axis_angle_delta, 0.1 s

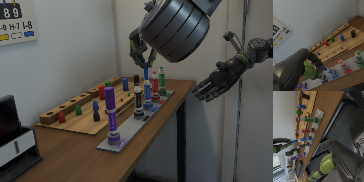R 232 113 833, -6 100 8, 61 10 -79, 96, tips 15 -12 123, 21 106 124, 4 106 125, -13 107 122, -28 104 102. L 359 243 893, 0 2 -100, -90 -44 -1, 3, tips 15 -36 124, 23 -55 126, 6 -54 125, -10 -43 56, -22 -42 51. Camera -161 775 1045, 70 -65 -30, -70 -71 -6

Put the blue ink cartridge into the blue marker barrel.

right thumb: 0.0 0.0 0.0
left position: 0.1 0.0 -0.6; gripper: 0.0; thumb: 0.2 -0.8 -0.2; index: -0.1 0.7 -0.2; middle: 0.0 0.1 -0.1; ring: 0.0 0.0 0.0; little: 0.0 0.0 0.0
